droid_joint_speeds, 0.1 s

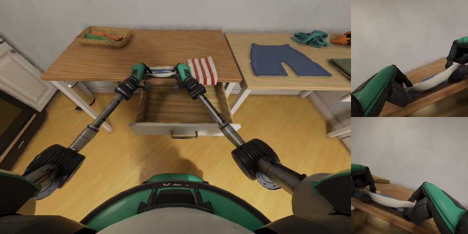R joints 34 6 -31 68 -7 -4 47, 686 13 859, 60 52 -61, 71 0 70, 0, tips 16 34 124, 17 49 125, 6 45 63, -10 43 56, -22 42 51. L joints 31 25 -31 77 -9 -6 58, 689 144 856, 66 -37 -66, -71 -1 -71, 2, tips 15 -30 125, 18 -49 125, 6 -45 64, -11 -43 57, -22 -42 52. Torso joints 256. Base. Head 0 52. Camera 122 0 1294, 52 0 -85, 0 -100 0

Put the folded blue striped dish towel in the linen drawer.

[-0.06, 0.21, -0.08, 0.47, 0.15, -0.36, 0.05, 1.00, 0.000, 0.000, 0.000, 0.000, 0.000, 0.000, 0.000, 0.000, 0.000, 0.000, 0.000, 0.000, 0.000, 0.000, 0.000, 0.08, 0.28, -0.22, 0.40, 0.26, -0.45, 0.06, 1.00, 0.000, 0.000, 0.000, 0.004, 0.011, -0.003, 0.000, 0.000, 0.000, 0.000, 0.000, 0.000, 0.000, 0.000, 0.000, 0.000, 0.000, 0.000, 0.00, 0.00, 0.00]
